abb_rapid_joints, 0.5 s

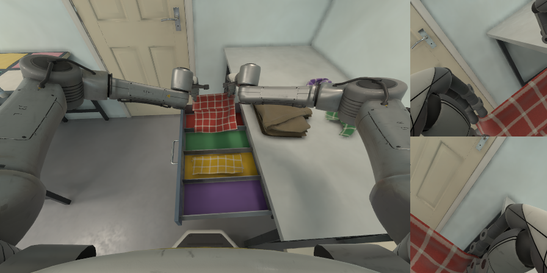R joints 72 44 -85 87 34 -47 77, 810 -127 885, 18 4 -98, 97 15 19, 0, tips 17 43 136, 26 57 136, 7 57 136, -11 51 132. L joints 82 39 -97 92 32 -54 100, 780 47 890, 18 -7 -98, -98 3 -19, 24, tips 15 -30 135, 25 -71 135, 6 -71 135, -11 -71 132. Torso joints 687. Base. Head 0 52. Camera 133 -1 1379, 62 0 -79, 0 -100 0
T_ROB_R: MoveAbsJ [72.4,44.5,-85.4,87.4,33.6,-47.1,77.3], vmax, fine, tool0;
T_ROB_R: g_MoveTo 0.0;
T_ROB_R: Set_thumb [17.2,42.9,135.5];
T_ROB_R: Set_index [26.4,56.5,136.4];
T_ROB_R: Set_middle [7.2,57.3,136.4];
T_ROB_R: Set_ring [-11.5,51.2,131.5];
T_ROB_L: MoveAbsJ [81.6,38.7,-97.2,91.5,31.9,-53.6,99.7], vmax, fine, tool0;
T_ROB_L: g_MoveTo 24.1;
T_ROB_L: Set_thumb [15.2,-30.4,134.5];
T_ROB_L: Set_index [24.6,-70.8,135.4];
T_ROB_L: Set_middle [6.3,-70.5,135.3];
T_ROB_L: Set_ring [-11.5,-71.3,131.8];
Set_torso [686.8];
Set_base [0.0,0.0,0.0];
Set_head [-0.1,51.6];

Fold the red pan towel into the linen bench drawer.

T_ROB_R: MoveAbsJ [72.0,41.0,-86.7,79.4,32.2,-41.8,77.3], vmax, fine, tool0;
T_ROB_R: g_MoveTo 0.5;
T_ROB_R: Set_thumb [19.7,64.6,127.6];
T_ROB_R: Set_index [22.6,43.5,132.1];
T_ROB_R: Set_middle [6.4,50.1,133.1];
T_ROB_L: MoveAbsJ [79.7,35.7,-97.1,84.0,30.0,-49.8,98.4], vmax, fine, tool0;
T_ROB_L: g_MoveTo 23.9;
T_ROB_L: Set_thumb [14.8,-30.0,134.2];
T_ROB_L: Set_index [24.8,-70.5,135.4];
T_ROB_L: Set_middle [6.6,-71.0,135.2];
T_ROB_L: Set_ring [-11.5,-71.4,131.8];
Set_torso [683.3];
